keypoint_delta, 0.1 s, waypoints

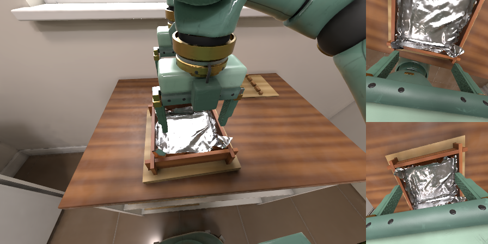R 0 191 320, 0 100 0, 99 0 14, 110. L 23 192 160, 0 100 0, 99 0 14, 110. Base. Head -10 50. Camera 373, 0 77 64, 100 0 0

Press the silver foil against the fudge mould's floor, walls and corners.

R500503499495501500504501501 L500504503504500500495499498 B500500500 E501500
